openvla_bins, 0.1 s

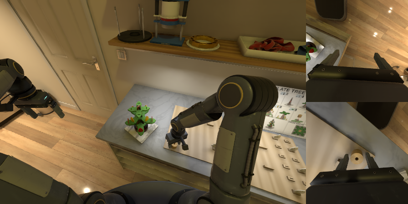R 129 256 719, 1 71 71, -94 25 -25, 52. L -474 60 536, 0 70 71, -100 2 -2, 110. Base. Camera 1586, 0 -70 -71

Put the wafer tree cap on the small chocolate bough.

128 128 128 128 128 128 115 128 128 128 128 128 128 255 128 128 128
